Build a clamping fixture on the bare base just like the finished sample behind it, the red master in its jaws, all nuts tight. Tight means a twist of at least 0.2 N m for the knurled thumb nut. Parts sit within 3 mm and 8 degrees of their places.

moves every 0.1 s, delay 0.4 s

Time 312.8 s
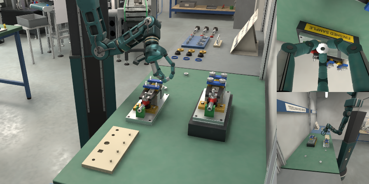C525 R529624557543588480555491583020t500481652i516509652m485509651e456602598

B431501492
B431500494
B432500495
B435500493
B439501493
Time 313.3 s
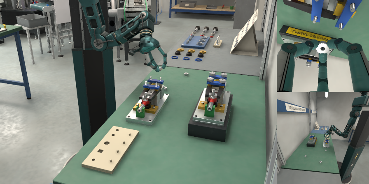C525 R523624590543588479558491581020t500481652i516509652m485509651e450602633

B443500494
B450500496
B457500496
B465500496
B473500497
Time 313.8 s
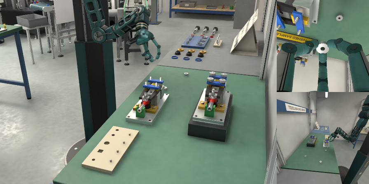C525 R517624624542588478560491580020t500481652i516509652m485509651e446602667

B482500498
B491500499
Ri475484483m523486485 B498500503
Ri475484483 B502500512
Ri475484483 B504500525
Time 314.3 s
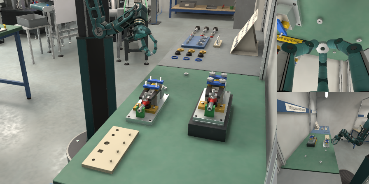C525 R515624643542588477561492579020t500481652i516509652m485509651e444602684

Ri475484483 B506500538
R501499502i475484483 B507501548
Ri475484483 B509501557
Ri475484483 B510501565
Ri475484483m523486486 B511501570
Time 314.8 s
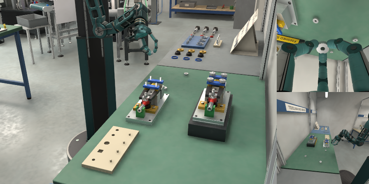C525 R518624647543588480557491582020t500481652i516509652m485509651e446602685

Ri475484483m523486486 B511501575
Ri475484483m523486486 B512501576
R500500501i475484483m523486485 B512501577
Ri476484483m523486485 B511501574
Ri476484483m523486485 B510501571
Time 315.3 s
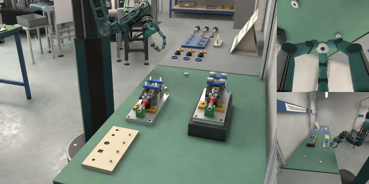C525 R531624665547588490536491593020t500481652i516509652m485509651e452602685

Ri476484483m523486485 B510501564
Ri476484483m523486485 B509501556
Ri476484483m523486485 B507501546
Ri476484483m523486485 B505501536
Ri476484483m523486485 B504501525
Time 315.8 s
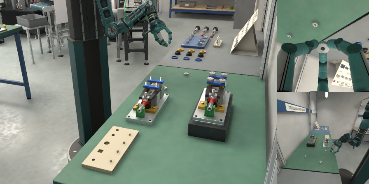C525 R540624690548588504509491599020t500481652i516509652m485509652e459602686

Ri476484483m523486485 B502501513
R500500499i476484483m523486485
R500500498i476484483m523486485
Ri476484483m523486485
Ri476484483m523486485
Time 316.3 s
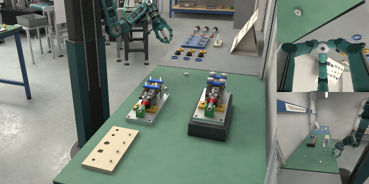C525 R543624703547588510494491599020t500481652i516509652m485509652e462602688

Ri476484483m523486485
Rt500520489i476484483m523486485
Ri476484483m523486485
Ri476484483m523486485
Ri476484483m523486485
Ri476484483m523486485 B500500500
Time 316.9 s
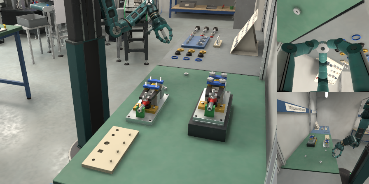C525 R543624702547588510494491599020t500481652i516509652m485509652e462602688

R499495495500501500500i476484483m523486485
R497486486501502501500i476484483m523486485
R495485473501502502500i476484483m523486485
R493491459501502503500i476484483m523486485
R491498450500502504500i476484483m523486485
R491501448499501505500i476484483m523486485
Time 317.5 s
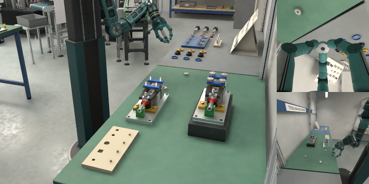C525 R542622700546588510496491599020t500482651i516509652m485509652e462602687

R491503448498499506500i476484483m523485485
R491503449497498506500i476484483m523485485
R491504449496497506500i476484483m523485485
R491504449496497506500i476484483m523485485
R491503449496496507500i476484483m523485485
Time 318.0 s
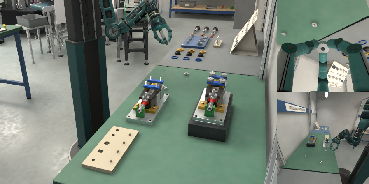C525 R538620674539592510498490600020t500482651i516509652m485509652e460603682

R491503448495494507500i476484483m523485485
R491503448495493507500i476484483m523485485
R491504449496493507500i476483483m523485485
R491504449496493507500i476483483m523485485
R491503449496492507500i476483483m523485485
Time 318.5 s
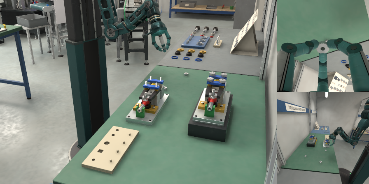C525 R533622646526596506490496599020t500482651i516509652m485509652e463602676

R491503449496492506500i476483483m523485485
R491504449496492506500i476483483m523485485
R491504449497492506500i476483483m523485485
R491503449497493506500i476483483m523485485
R491504449497494505500i476483483m523485485
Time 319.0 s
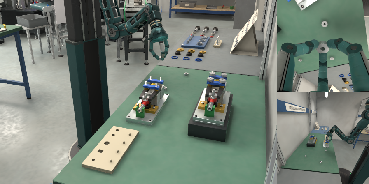C525 R528625617513599503476500597020t500482651i516509652m485509652e469600666

R491505449498494505500i476483483m523485485
R492510452498496504500i476483483m523485485
R493516457498498503500i476483483m523485485
R495519471i476483483m523485485
R498518488i476483483m523485485
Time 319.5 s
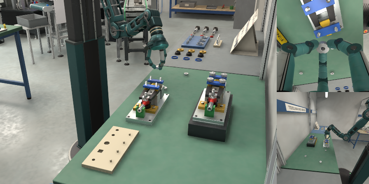C525 R523627589502600500463500593020t500482651i516509652m485509652e474594651

R500512498i476483483m523485485
R500505501t500519490i476483483m523485485
Ri476483483m523485485
Ri476483483m523485485
Ri476483483m523485485
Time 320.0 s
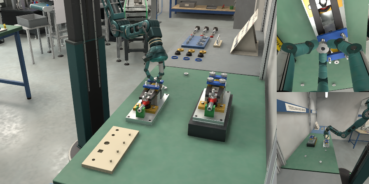C525 R520636576499600499461500592020t500482651i516509652m485509652e475591645

R501503501i476483483m523485485
R501508501499501501500i476483483m523485485
R501508501i476483483m523485485
R501504501500500500500i476483483m523485485
Ri476483483m523485485
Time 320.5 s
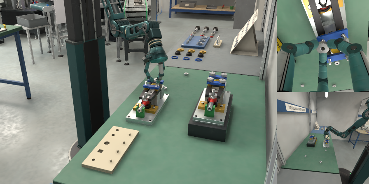C525 R521636576499600499461501592020t500481651i516509652m485509652e475591645

Ri476483483m523485485
Ri476483483m523485485
R500503500i476483483m523485485
R500506500i476483483m523485485
R500506500i476483483m523485485
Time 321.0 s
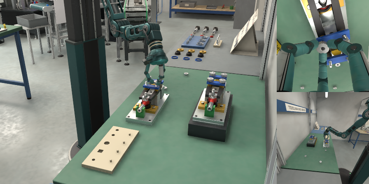C525 R521639576499600498462501592020t500481651i516509652m485509652e475591646

Ri476483483m523485485
R501501500i476483483m522485485
Ri476483483m523485485
Ri476483483m523485485
R501500499500514499500i476483483m522485485
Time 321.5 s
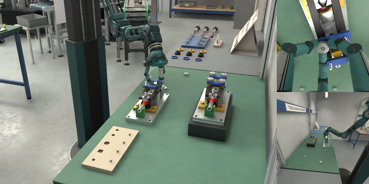C525 R521641576499600498462501592020t500481651i516509652m485509652e475591646

R501498496501535499500i476483483m522485485
R500498495502548499500i476483483m523485485
R500498496500552499500i476483483m523485484
R499498498499552500500i476483483m523485484
R498498499499552501500i476483483m523485484
R497498500500552501500i476483483m523485484
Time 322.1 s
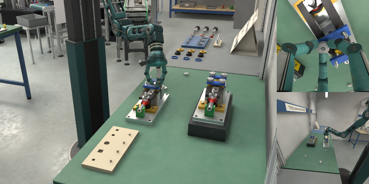C525 R521641576500600501504499600020t500482651i516509652m485509652e479588643

R495497502500553501500i476483483m523485484
R494497502500548501500i476483483m523485484
R495497502500539501500i477483483m524485484
R496498502501533501500i477483483m524484484
R496498502500535499500i476483483m524484484
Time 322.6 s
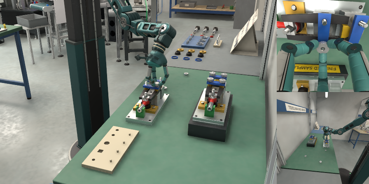C525 R520640576501600500585499553020t500482651i516509652m484509652e490576634

R497498502497543496500i476483483m524484483
R498499502496550494500i476483483m524484483
R499498502497552494500i476483483m524484483
R499498502500553494500i476483483m524484483
R499498502502552494500i476483483m524484483
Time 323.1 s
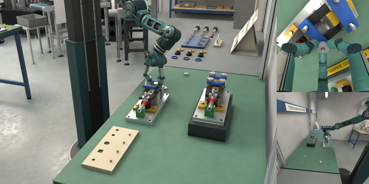C525 R520641576503600496599497483020t500482651i516509652m484509652e496560624

R500498502504552495500i476483483m524484483
R501498502505552496500i476483483m524484483
R501499502506552498500i476483483m524484483
R501498503508552500500t500518491i476483483m524484483
R501498504508549501500i476483483m524485484
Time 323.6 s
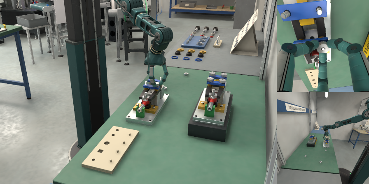C525 R520641576505599491541489409020t500482651i516509652m484509652e490557617

R501498505505542500500i475483482m524485483
R501497506502535499500i475483482m524485483
R501497506500533499500i475483482m524485483
R502498504500540499500i475483482m524485483
R503499501500547499500i475483483m524485484
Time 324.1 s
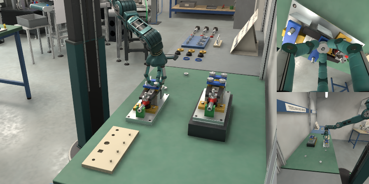C525 R520641576499600499453499411020t500482651i516509652m484509652e482565618

R503498500500551498500i475483482m524485484
R504498499499553498500i475483482m524485483
R504498498499553499500i475483482
R504498498499552499500i475484483m524485484
R502500499499552499500i475484483m524485484
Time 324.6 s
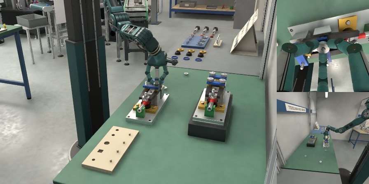C525 R521641576499600500404499471020t500482651i516509652m484509652e474581630

R500501500498549499500i475484483
R500501500498531499500i475484483m524485484
Ri475484483
Ri475484483
R501501500500500500500i475484483
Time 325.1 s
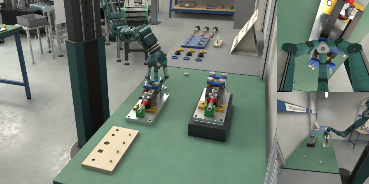C525 R521641576500600500421500562020t500482651i516509652m484509652e472590642

Ri475484483
Rt500514493i481487488m519489489
Rt500505498i493495497m507496497
Rt500499500i501500500m499500500
Rt500499500
Rt500498500i501501500m499501500
Rt500498500i501501500m498501500
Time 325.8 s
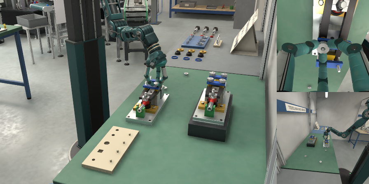C525 R521641576500600500427500569023t500480652i518510652m483510652e472591643

Rt500497500i502501500m497502500
Ri502501500
hold
Rt500499500i502501500
R500499500500497500500t500499500m499501500
R502498499500478501500t500498500
R503496498500459501500
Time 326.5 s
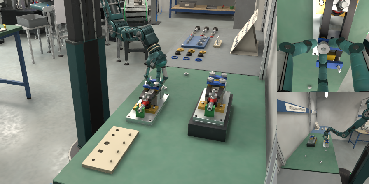C525 R521641576500600500427500569030t500477652i520512653m480512652e472591643

R502497498500450500500
R500499501501448499500
R499499502501448499500
R499499502500448500500
R499500503500448500500
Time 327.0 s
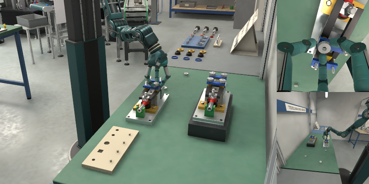C525 R522640576499600499406499534033t500475652i522512653m479512652e473588638

R499500504501449500500
R499499503501455500500
R499499501500462500500
R500500499500464500500m499500500
R499499498496458499500
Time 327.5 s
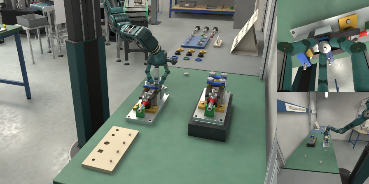C525 R521640577500600499419499441033t500475652i522513653m479512652e477575624

R499497499493452498500
R499499501493449499500
R499499500494448501500
R499500500495448503500
R499500500497449505500
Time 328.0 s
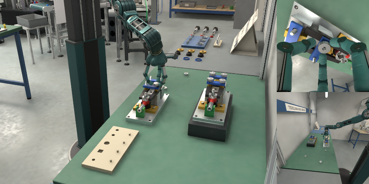C525 R520640577503600496485496401034t500475652i522513653m478513652e486560616

R500500500499449506500
R500500500500448506500e512505511
R499501500503448506500e508512514
R498502501505450507500
R499501500503456505500
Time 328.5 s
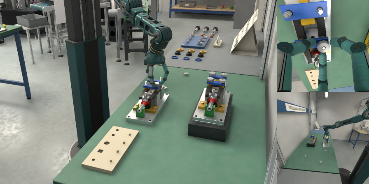C525 R520640576506599492573490432034t500475652i522513653m478513652e494556619

R499501500501464502500
R498501501500468500500
R500501499499463500500
R502501498499455500500
R503500498500450500500
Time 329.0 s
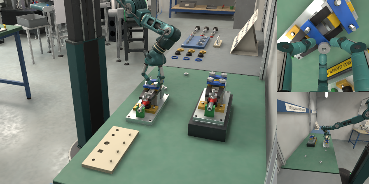C525 R519640576500600500599500514034t500475652i522513653m478513652e494567628

R503500498500448500500
R502500498500448500500
R501500499500448500500
R501501500500448499500
R500502502500449499500
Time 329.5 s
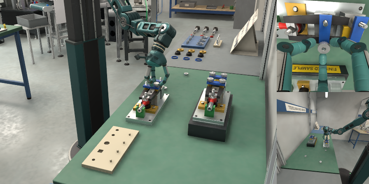C525 R520640575500600500558500581034t500475652i522513653m478513652e485583639

R499502502499464499500
R499502502500485499500
hold
R500501501500500500500
hold
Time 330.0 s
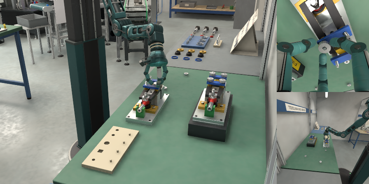C525 R521640575500600499464500593034t500475652i522513653m478513652e475591645

hold
Ri499499500
Rt500504501i495497500m504498501
Rm504498501
Rt500504500i495497500m504497500
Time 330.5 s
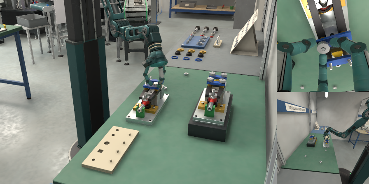C525 R521641576500600499462501592034t500475652i522513653m478513652e475591645

Ri497498499m503498499
Rt500506497i492495496m508496496
Rt500511495i485492492m514492492
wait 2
R500498499500515500500m512493494
R500496496500537500500
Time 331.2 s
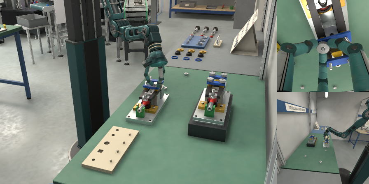C525 R520641576500600500462500592022t500480652i517510652m483510652e475591645

R500496496500549500500i486492492m513493493
R499497498499551500500t500510496i484491491m516491492
R499497499499552500500t500512494i482489489m518490490
R498497499500553500500t500513494i480489488m519489489
R496496500500553501500
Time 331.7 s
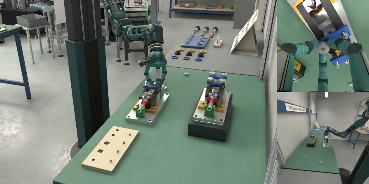C525 R520641576500600501506499600021t500482651i516509652m483510652e479589643

R495496502500552501500
R495496502500547501500
R496496502501540501500
R496497502501536500500
R497497502499541498500
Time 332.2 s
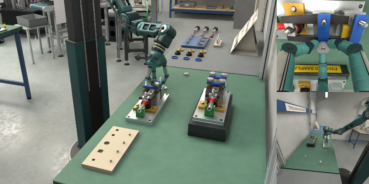C525 R520641576501600499586500551020t500482651i516509652m483510652e490577634

R498497502497547495500
R498497502497551494500
R499497502498552494500
R499497502500553494500
R499497501503553494500
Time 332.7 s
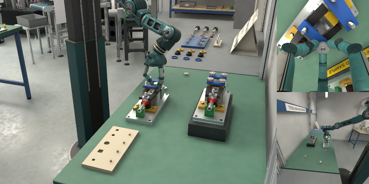C525 R520641576503600495597496476020t500482651i516509652m483510652e496559623

R500497501505552495500
R500498501506552497500e484503493
R501498502507552499500e483511498
R501497503508552500500t500512494i480490488m519490489
R501497504506547500500i479490488m519490489
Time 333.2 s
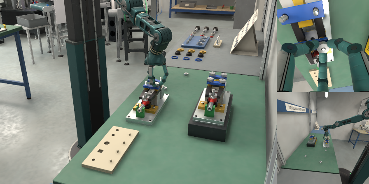C525 R520641576504600491534490406020t500482651i516509652m484509652e490555616

R501497505503540499500i479490488m519491489
R500496505501535499500i479490488m519491489
R501497504501538498500i479490488m519491489
R502498502500546498500i479490488m519491489
R502498500500551499500i478490487m519491489
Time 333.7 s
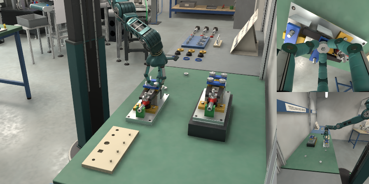C525 R521641576499600499448498415020t500482651i517510652m484509652e481568619

R503498499500552499500i479490487m519491489
R503498499499552499500i479490487m519492489
R503497498498552499500i479490488m519491489
R502498499498552499500i479490488m519492489
R500500500498552499500i479490488m520491489
